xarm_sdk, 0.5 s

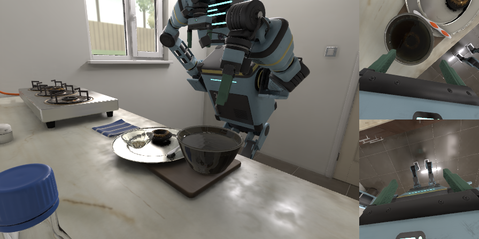R 364 -28 363, 0 0 -100, 0 -100 0, 110. L 681 348 197, 20 -9 -98, -86 -50 -12, 106. Camera 1132 652 299, -66 -69 -29, -73 69 2
right.set_servo_cartesian([364.1, -28.2, 363.3, -179.9, 0.0, -0.1])
right.set_gripper_position(850)
left.set_servo_cartesian([681.3, 347.5, 197.0, -172.7, -10.2, -61.1])
left.set_gripper_position(819)

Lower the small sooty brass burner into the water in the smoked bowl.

right.set_servo_cartesian([364.2, -28.0, 363.2, -180.0, 0.0, 0.0])
left.set_servo_cartesian([628.5, 337.7, 230.0, -173.2, -10.2, -61.2])
left.set_gripper_position(850)
